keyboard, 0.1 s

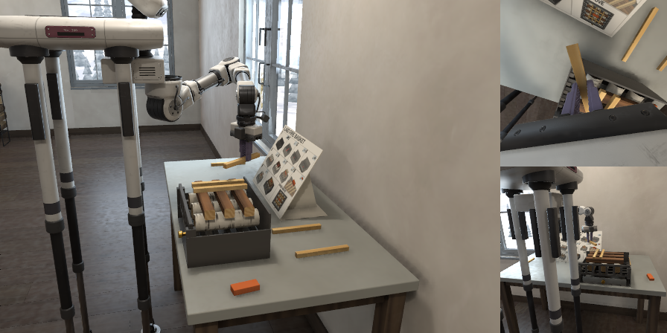R -8 428 1372, 0 100 1, 77 0 -64, 15. Base. Camera 1424, 1 32 95, 100 -2 0

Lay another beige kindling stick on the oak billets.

> a6 f2 s23 e4 x8
